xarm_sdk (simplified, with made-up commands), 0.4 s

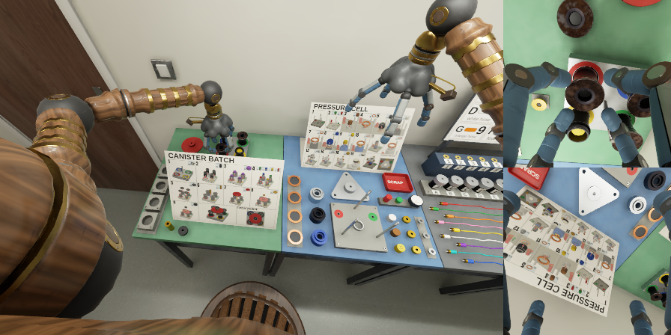R 751 -214 1235, 0 0 -100, 0 100 0, 195, tips 0 -110 179, 109 0 179, 0 109 179, -109 0 179. L 695 365 944, 1 -1 -100, 43 90 0, 61, tips 0 41 180, 40 0 179, 0 -39 179, -40 2 178. Base. Camera 107 24 1714, 54 18 -82, 31 -95 0
right.set_servo_cartesian([751.4, -213.9, 1235.4, -179.9, -0.1, -180.0])
right.set_gripper_position(850)
right.move_thumb(0.0, -109.6, 178.9)
right.move_index(109.4, -0.1, 179.0)
right.move_middle(0.0, 109.4, 179.0)
right.move_ring(-109.4, 0.0, 179.0)
left.set_servo_cartesian([695.1, 364.9, 943.7, -179.9, 0.5, 154.2])
left.set_gripper_position(266)
left.move_thumb(0.0, 41.3, 179.6)
left.move_index(39.6, -0.3, 178.6)
left.move_middle(-0.4, -39.4, 178.9)
left.move_ring(-39.6, 1.7, 178.4)
base.move(0.0, 0.0, 0.0)

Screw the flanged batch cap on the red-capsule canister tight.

right.set_servo_cartesian([750.1, -214.1, 1236.1, -180.0, -0.1, -180.0])
right.move_index(109.3, -0.1, 179.0)
right.move_middle(0.0, 109.3, 179.0)
right.move_ring(-109.3, -0.1, 179.0)
left.set_servo_cartesian([694.0, 364.4, 967.3, -179.2, 0.8, 153.7])
left.set_gripper_position(264)
left.move_thumb(0.0, 40.0, 178.5)
left.move_index(40.7, -0.4, 178.9)
left.move_middle(-0.4, -39.6, 178.9)
left.move_ring(-40.6, -0.6, 178.7)
base.move(0.3, 0.1, 0.0)
